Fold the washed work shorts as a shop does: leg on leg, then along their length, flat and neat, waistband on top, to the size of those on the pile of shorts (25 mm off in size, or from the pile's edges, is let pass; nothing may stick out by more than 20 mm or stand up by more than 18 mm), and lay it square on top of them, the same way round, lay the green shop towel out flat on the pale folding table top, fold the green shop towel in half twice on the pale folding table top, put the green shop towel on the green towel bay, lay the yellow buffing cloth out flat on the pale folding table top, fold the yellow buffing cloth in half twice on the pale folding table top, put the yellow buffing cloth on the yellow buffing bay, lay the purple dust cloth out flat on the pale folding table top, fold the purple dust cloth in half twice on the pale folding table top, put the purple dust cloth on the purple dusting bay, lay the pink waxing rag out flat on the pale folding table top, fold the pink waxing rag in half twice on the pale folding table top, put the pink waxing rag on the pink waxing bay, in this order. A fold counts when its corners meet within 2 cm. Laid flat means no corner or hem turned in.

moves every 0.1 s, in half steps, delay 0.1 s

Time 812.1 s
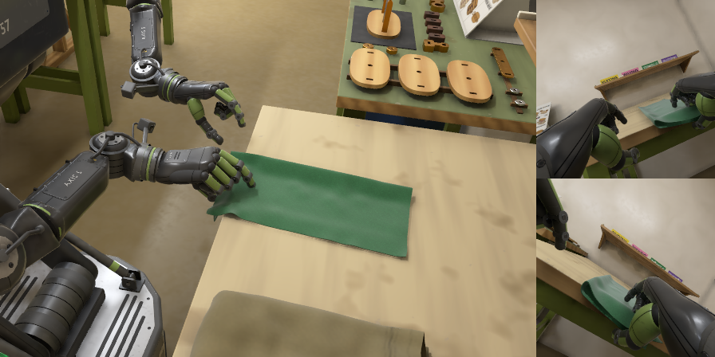C539 R495648425572570495569428488035t515512624i515581625m506544575r490540566l479539560e417625358 L490642466559562448434574512031t515485624i515421625m506456574r490460566l479461560e431604563

R495490480510490499500 L494506472e511520481
R496488476510490499500 L494506464
R496488476510490497500 L497504462
R496488476510490497500 L498504464
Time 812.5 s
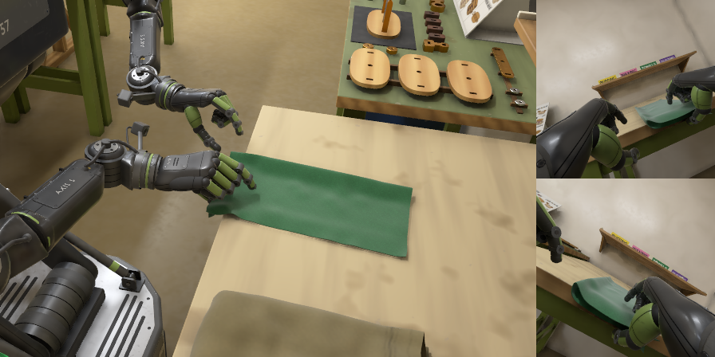C539 R495646422572569504569428488035t515512624i515581625m506544575r490540566l479539560e415622351 L489644460560561448434574512031t515485624i515421625m506456574r490460566l479461560e433608559

R496486476510488497500 L498502464
R496484478510488499500 L498502464
R495486480510488499500e490474465 L498502468
R495488484510490499500 L498500472
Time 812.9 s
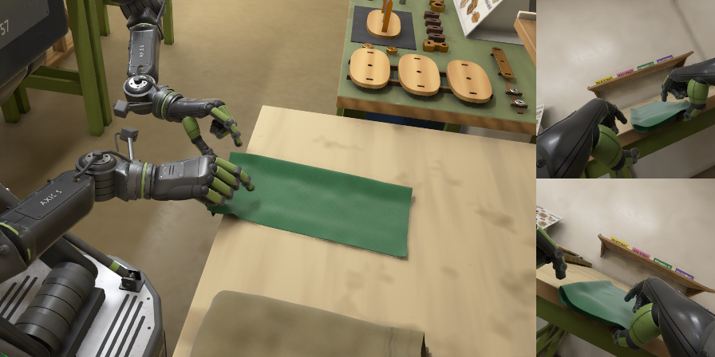C539 R494644418573567516569428488035t515512624i515581625m506544575r490540566l479539560e411617343 L489645452560561448434574512031t515485624i515421625m506456574r490460566l479461560e434614553

R497492488508492499500 L499500478
R499494492506494498500 L501498484
R498496496 L501498492
L500498496
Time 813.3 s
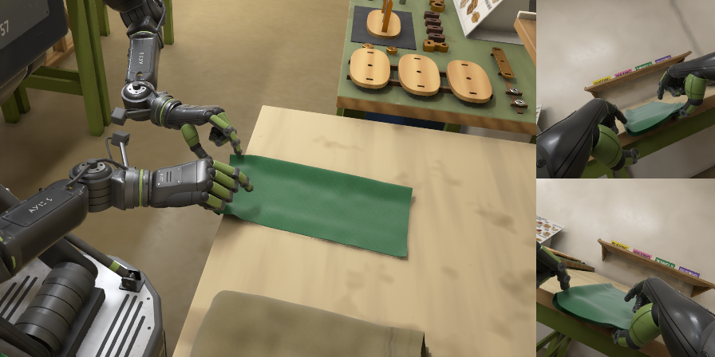C539 R493642415572565524569428488035t515512624i515581625m506544575r490540566l479539560e410614339 L489646447560561448434574512031t515485624i515421625m506456574r490460566l479461560e435617549

hold
hold
L504498500
L510496501
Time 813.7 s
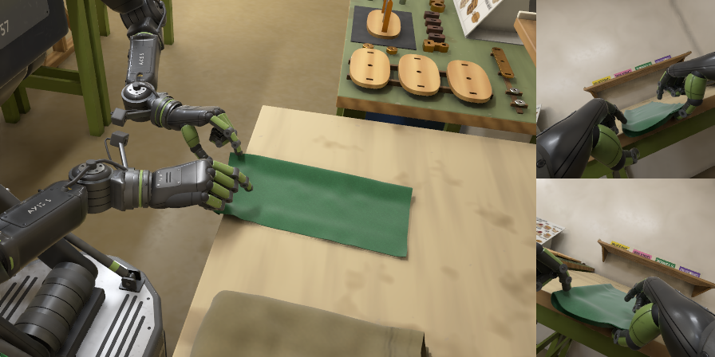C539 R493642415572565525568428488035t515512624i515581625m506544575r490540566l479539560e409613338 L489646446560561448434574512031t515485624i515421625m506456574r490460566l479461560e435618548

L516494499498500500500
L520494499
L520496499
L520496499e514492497
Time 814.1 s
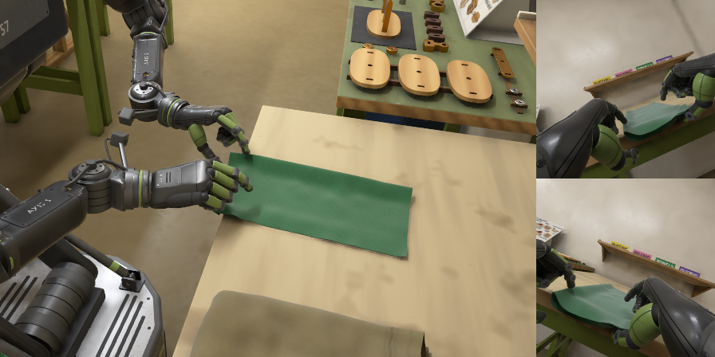C539 R493642415572565525568428488035t515512624i515581625m506544575r490540566l479539560e409613338 L493645446560561448434574511031t515485624i515421625m506456574r490460566l479461560e436617548

L520494497
L520494495
L514494497
L510490499
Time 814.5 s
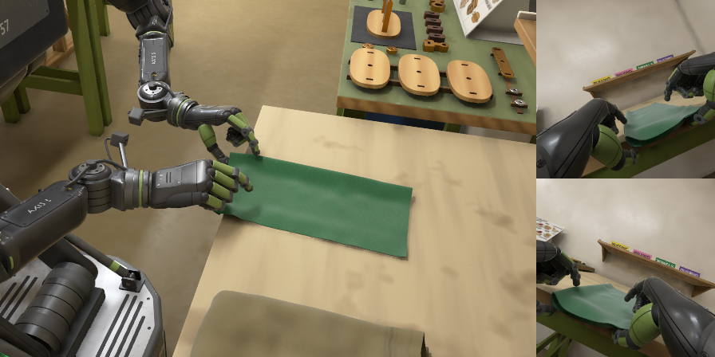C539 R493642415572565525568428488035t515512624i515581625m506544575r490540566l479539560e409613338 L498644446560561448434574511031t515485624i515421625m506456574r490460566l479461560e439616547

R500496498502498500500 L504488498
R500494498 L500488500
R500490498504498498500 L498486500
R500488500504496498500 L498484500
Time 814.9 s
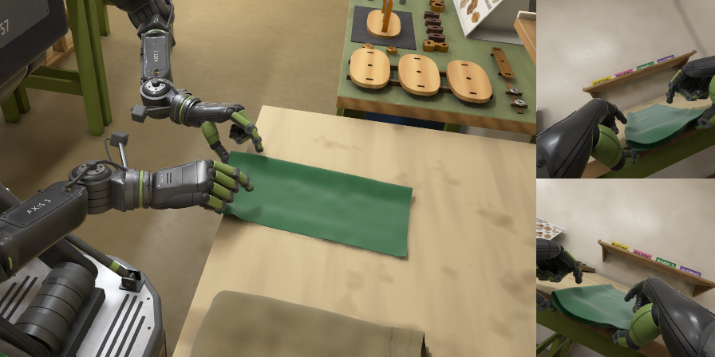C539 R494641415572564526569428488035t515512624i515581625m506544575r490540566l479539560e409613338 L499642446560561448434574512031t515485624i515421625m506456574r490460566l479461560e440616547

R498490498 L498486500
R498492498 L500488500
R498494500
R498496500
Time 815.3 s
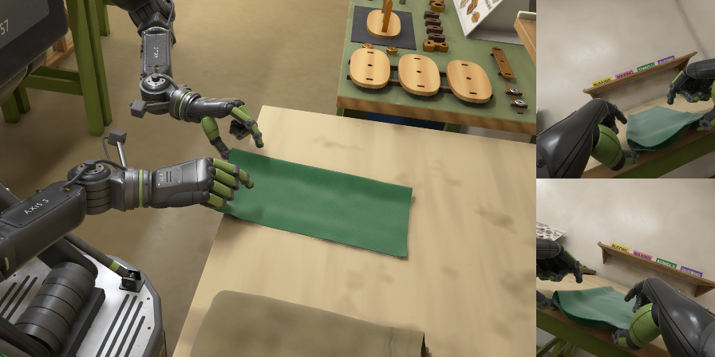C539 R494639415572564528568428488035t515512624i515581625m506544575r490540566l479539560e409612337 L499640445560561448434574512031t515485624i515421625m506456574r490460566l479461560e440615547

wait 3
Rt500506500i500495500 Lt500494500i500505500
L498498498
Ri500495500
Rt500504500i500495500 Lt500496500i500504500
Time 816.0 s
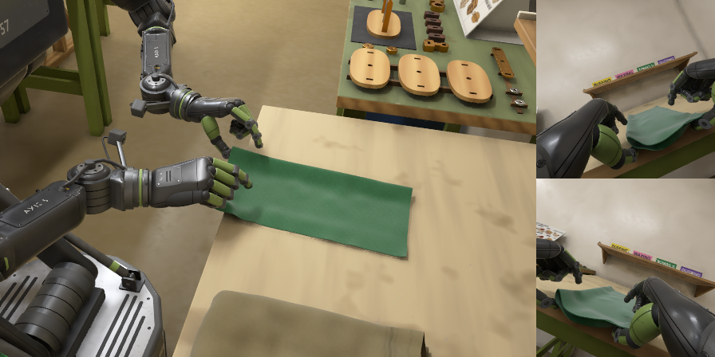C539 R493639414572564528568428488029t515516624i515577625m506544575r490540566l479539560e409612337 L499640445560561448434574512025t515481624i515425625m506456574r490460566l479461560e440615547

Ri500495500 Li500504500
Rt500503500i500495500 Lt500497500i500504500
Rt500503500i500495500 Lt500497500i500504500
Rt500504500i500495500 Lt500496500i500504500
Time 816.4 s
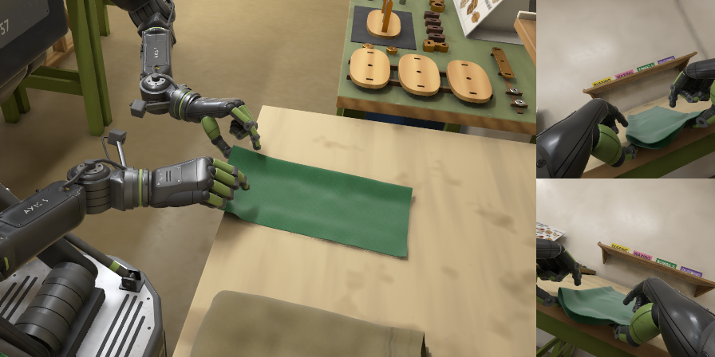C539 R493639414572564528568428488022t515520624i515571626m506544575r490540566l479539560e409612337 L499640445560561448434574512019t515477624i515430625m506456574r490460566l479461560e440615547

Ri500495500 Lt500501500i500504500
Rt500500501i500495500 Li500504500
Rt500499500i500495500 Li500504500
Ri500494500 Li500504500
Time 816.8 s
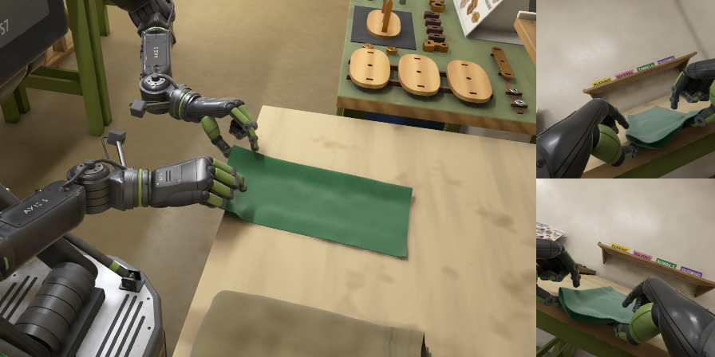C539 R493639415572564528568428488017t515522624i515566626m506544575r490540566l479539560e409612337 L498639445560561448434574512017t515477624i516434625m506456574r490460566l479461560e440615547

Ri500494500 Li500504500
Ri500494500 Li500504500
Ri501494500 Li500504500
Ri501494500 Li500504500
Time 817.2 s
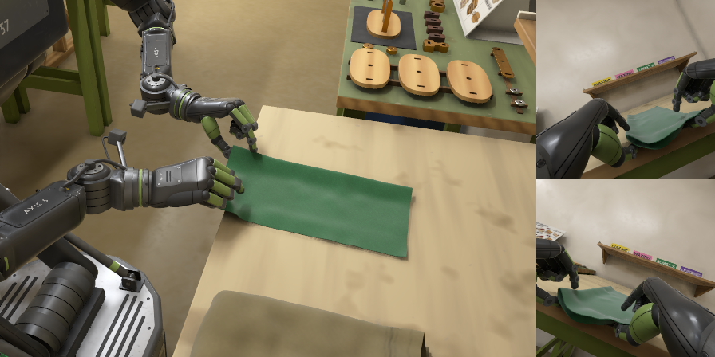C539 R493639414572564528568428488015t515521624i516559626m506544575r490540566l479539560e409612337 L499640445560561448434574512016t515478624i516439625m506456574r490460566l479461560e440615547

Ri501494499 Li501505500
Ri501494499 Li501505500
Ri501495499 Li501505500
Li500505500
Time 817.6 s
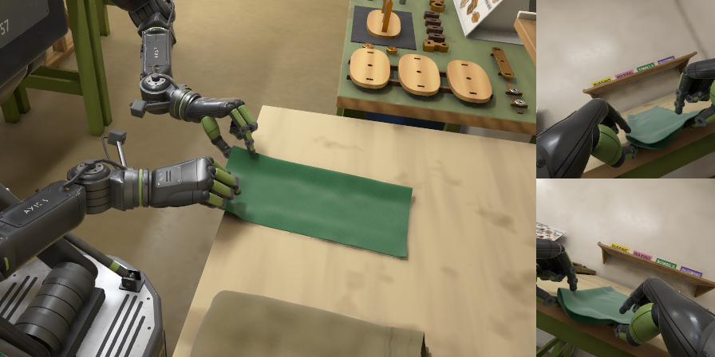C539 R493639414572564528568428488011t515521624i517552625m506544575r490540566l479539560e409612337 L499640445560561448434574512013t515478624i516444626m506456574r490460566l479461560e440615547

Rt500503500i500499500 Li500505499
Rt500509499i500496498m500500498r500500499l500500499 Li501505499
Rt500507500i500498499m500500499r500500501l500500499 Lt500497500i500502500
Ri500497499r501500500 Lt500492499i501504499m500500499r500500499l500500499
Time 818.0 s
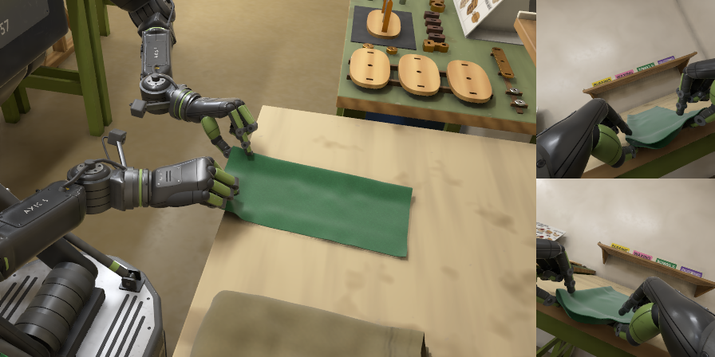C539 R493639415572564528569428488007t515523624i517547624m506544574r490540566l479539560e409612337 L499640445560561448434574512010t515478624i517450625m506456574r490460566l479461560e440615547

Rt501510498i501496498m500500499r500500499l500500499 Lt501487498i502510496m500500497r500500497l500500497
Rt501511498m500500497r500500497l500500498 Lt500488498
R502498500500500498500l500500497 Li500505498m500500497r500500497l501500497
R502498500i500497499m500500497r500500497 Lt500495499i500502499m500500497r500500497l500500498
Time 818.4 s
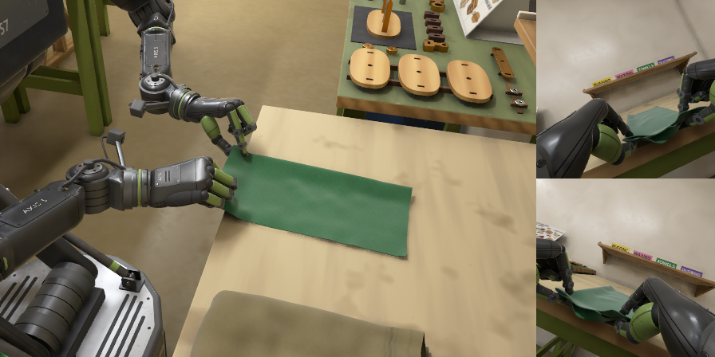C539 R493639415572564528569428488001t515527624i518542622m506544572r490540564l479539558e409612337 L498639445560561448434574511000t516471624i519456623m506456572r490460564l479461557e440615547

R498498500t500508498m500500497r500500497l501501498 Lm500500497r500500497l500499498
R496498500t500505499i500498499m500500497l501501498 Lt500495499m500500497
R496498500m500500497r500501498l500501498 Lr500499498l500499499
hold
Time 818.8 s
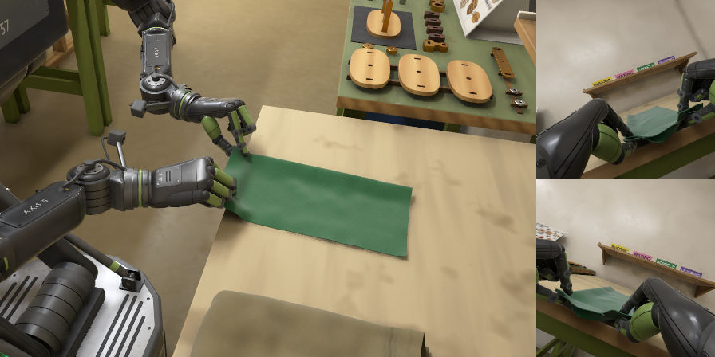C539 R493639414572563528568428488001t515528624i518544623m506544568r490540561l479540555e408612337 L499640445560561448434574511000t516472624i518457623m506456568r490460561l479460555e440615547

Rt501506499 Lr500499499
hold
R498500502
Rm500500501
R496500500 L498500500
hold
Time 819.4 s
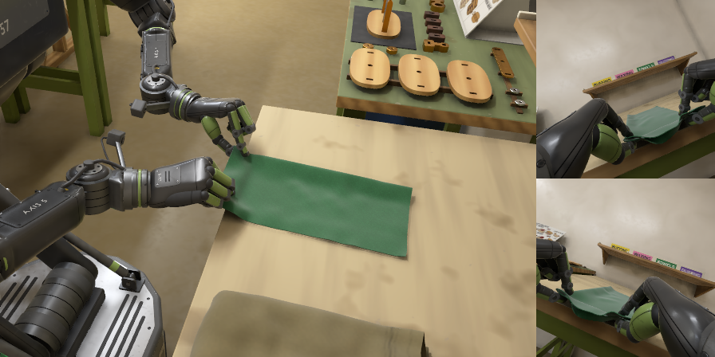C539 R493640415572563528568428488001t515527625i518543623m506544566r490541560l479540554e408612337 L499640445560561448434574512000t516472624i518457623m506456567r490459560l479460554e440615547

L500500500
hold
R498498498
L498496500
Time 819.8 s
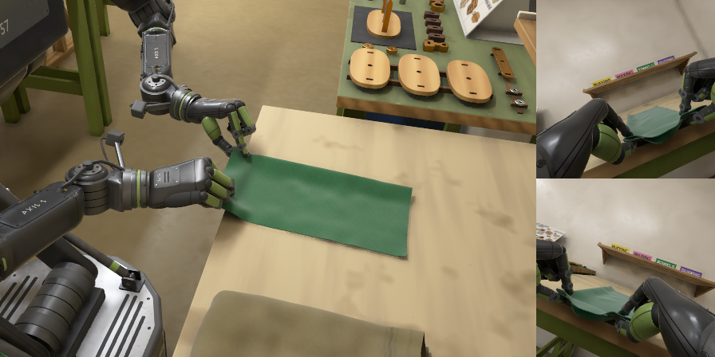C539 R493640414572563528568428488001t515527625i518543623m506544567r490541560l479540554e408612337 L499640445560561448434574512000t516472624i518457623m506456567r490459560l479460554e440615547

hold
hold
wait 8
R498488500502500504500 L498490502500500502500
R496480500502500506500 L498480502502500506500
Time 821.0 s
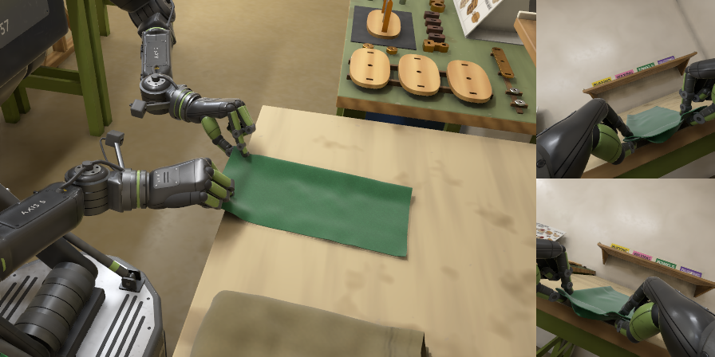C539 R493640414572563528568428488001t515527625i518543623m506544567r490541560l479540554e408612336 L499640445560561448434574512000t516472624i518457623m506456567r490459560l479460554e440615547

R494470500501500508500 L496468502503500512500
R494464500501500512500e515478485 L494462502503502516500e523476512
R496456500503500516500 L492458501505502518500
R498454500503500520500 L492454501504500522500t500493499i500502499
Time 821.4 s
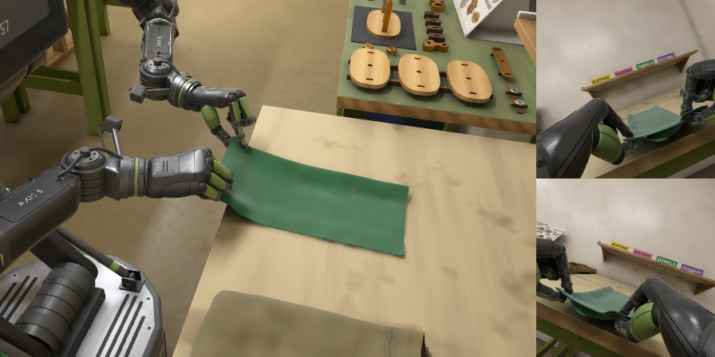C539 R492634414568567529573433487001t515527625i518543623m506544567r490541560l479540554e409609334 L498634445554566448428569513000t516472624i518457623m506456567r490459560l479460554e443612549

R498452498504500522500 L494450504504500524500t500494499
R498450498504500526500 L496450504504500526500
R498448498504500526500e535452488 L500450502506500526500t500493499e542456499
R500448496504500526500t501508498i501498499m500500499 L502450502506500526500t500491498i500503498m500500499l500500499
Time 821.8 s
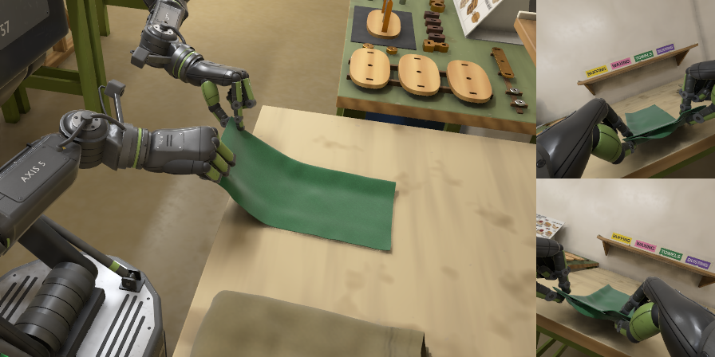C539 R491623414554578532584449484001t515527625i518543623m506544567r490541560l479540554e417599331 L496623446539578451416552515000t515471624i518457623m506456567r490459560l479460554e452603550

R500452498504500526500t501509498i501497499r500501499 L502452502506500526500t500490498i501505498m500499498r500499498
R502454498504500526500t501510497i501496498m500501498r500501498l500501499 L502454502504500526500t500489497m500499498l500499498
R502452500504500526500t501511497i500495497m500501497r500501498l500501498 L502454502504500526500t500488497i501507497m500499498r500499498
R504452500504500524500t501512497i501493497r500501498 L504454502504500524500t501487496i502508496m500500498r500499498l500499498
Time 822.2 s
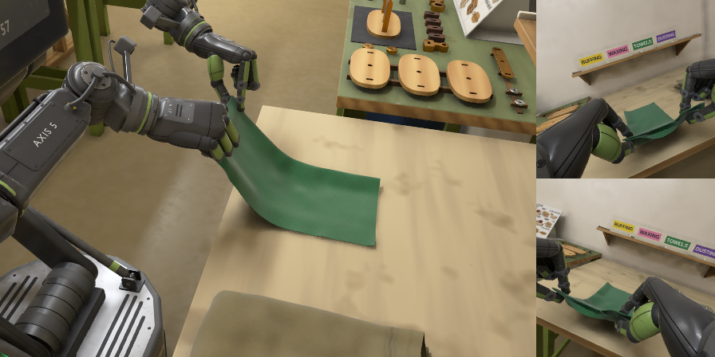C539 R491614414538586535593466483001t515529624i519544623m506545566r490542558l478541553e424590330 L496614446523586454408534517000t515471624i518456623m506455565r490458558l478459553e460595548

R504454498503500522500i501492496m500500498r500501498 L508456501504500522500m500500498
R504458498503500520500l500500499 L510460501505500520500t501487497
R504466500503500516500e520466501 L508468499503500516500e523468490
R504476500503500512500 L504476498501500512500
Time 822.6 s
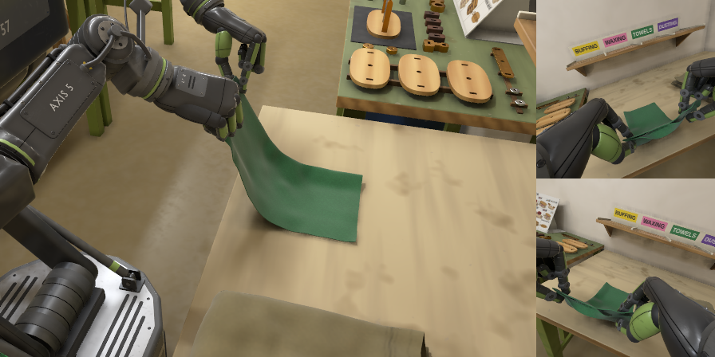C539 R491606414525590537596480482000t515530624i521544623m506545563r490543557l478541552e428584330 L497606446511589457404520518000t515472624i518457623m506455563r490457556l478458551e464589546

R502486500i498491496 L500484500t501488497i501506497
R500494500500500502500t500506499i497495498 Lt500491498i500502499
Rt500503499i497497499m500500501l501500501 L498496500500500500500t500493498i500502499m500500502r499500501l501500501
Rt501504499m500500502r500499501 Lr500501502l501501502
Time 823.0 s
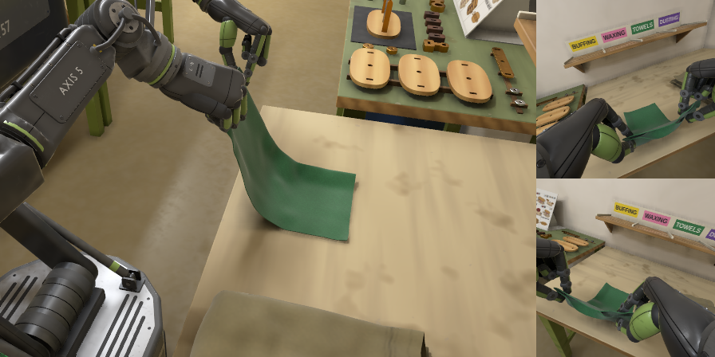C539 R492603414520590538597486482000t514530624i519545624m506545563r490543556l478541551e430580331 L498603446506590457403515518000t515469624i518455624m506455563r490457556l478458551e467586545

Rm500499503r500499502l501499502 Lm500501503
Lr500501502
Rr500500502 Ll500500501
R500498498500500502500m500500501l500500501 L502500500500500502500m500500501
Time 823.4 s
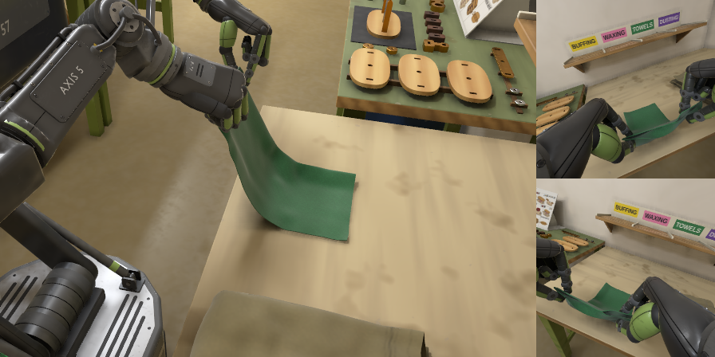C539 R492603414520590538597486482000t514529624i518544623m506544566r490542558l479541553e430580331 L498603446506590457403515518000t515470624i518455624m506456566r490458558l479459553e467586545

R508500495502500506500 L506502494502500506500
R519504491501500508500 L515504489503500510500
R525508488503500512500 L521506485503500514500
R529510486503498516500 L525510482503500516500
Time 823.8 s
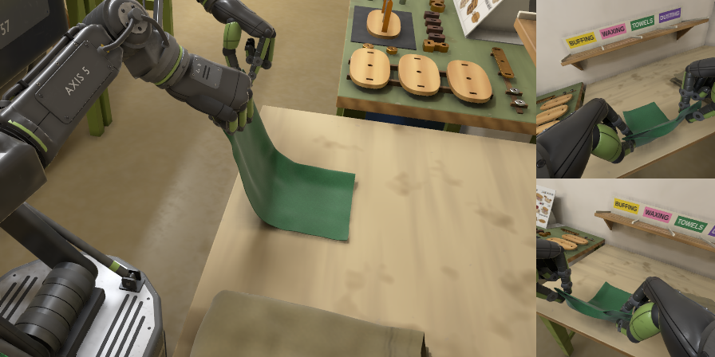C539 R494604413516591538598490482000t514529624i518544623m506544567r490542559l479541554e430580331 L499604445502591458402510518000t515470624i518455624m506456567r490458559l479459554e468586543

R533512484505498520500 L531514484505500518500
R533516484505500520500 L535516486505498520500
R533518486503500518500 L537518486503498520500
R533520488501500516500 L537520488503500516500
